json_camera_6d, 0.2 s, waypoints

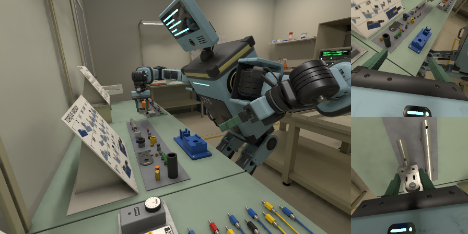R -209 -46 1137, 5 96 29, -95 14 -28, 48. L 177 13 528, -53 41 74, 72 -23 65, 110. Base. Camera 368, -6 -96 -28
{"right": {"position": [-0.209, -0.046, 1.137], "rotation": [0.310, 0.257, -0.916, -0.949, 0.137, -0.283], "gripper": 0.048}, "left": {"position": [0.177, 0.013, 0.528], "rotation": [-0.441, -0.881, 0.174, 0.722, -0.232, 0.652], "gripper": 0.110}, "base": [0.000, 0.000, 0.000]}

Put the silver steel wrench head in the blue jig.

{"right": {"position": [-0.209, -0.057, 1.133], "rotation": [0.310, 0.258, -0.915, -0.949, 0.137, -0.283], "gripper": 0.038}, "left": {"position": [0.177, 0.014, 0.528], "rotation": [-0.440, -0.881, 0.174, 0.722, -0.232, 0.652], "gripper": 0.110}, "base": [0.000, 0.000, 0.000]}
